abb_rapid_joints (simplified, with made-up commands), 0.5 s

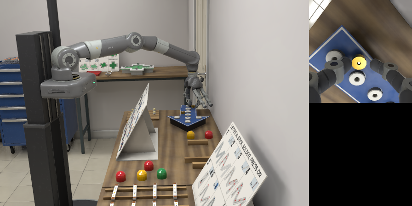R joints -43 77 -17 39 -5 77 49, 671 453 72, 3 -2 -100, 79 -62 3, 29, tips 0 -27 175, 30 117 163, 0 26 178, -30 122 159. Torso joints 861. Base. Camera 873 -1678 700, -20 94 -28, 98 20 -3
MoveAbsJ [-42.8,77.1,-16.8,38.9,-5.4,76.7,48.6], v10, fine, tool0;
g_MoveTo 29.5;
Set_thumb [0.0,-26.8,175.1];
Set_index [30.3,117.4,163.3];
Set_middle [0.0,26.0,178.1];
Set_ring [-30.3,122.0,159.4];
Set_torso [861.4];
Set_base [0.0,0.0,0.0];

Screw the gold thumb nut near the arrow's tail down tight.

MoveAbsJ [-42.7,77.9,-16.8,37.9,-5.2,76.9,49.2], v10, fine, tool0;
g_MoveTo 6.3;
Set_thumb [0.0,-20.3,174.4];
Set_index [30.3,123.0,157.7];
Set_middle [0.0,15.0,175.2];
Set_ring [-30.3,123.4,158.0];
Set_base [-0.1,0.0,0.0];
